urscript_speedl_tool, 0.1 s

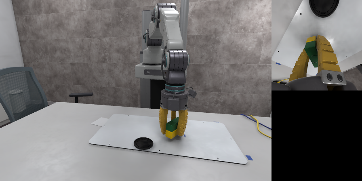R 126 285 510, 0 100 1, -70 -1 71, 36. Camera 313, 0 26 97, 100 1 0

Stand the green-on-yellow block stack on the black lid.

speedl(in_tool([0.052, 0.026, -0.007, 0.00, 0.00, 0.00]), a=5)
rq_move(175)
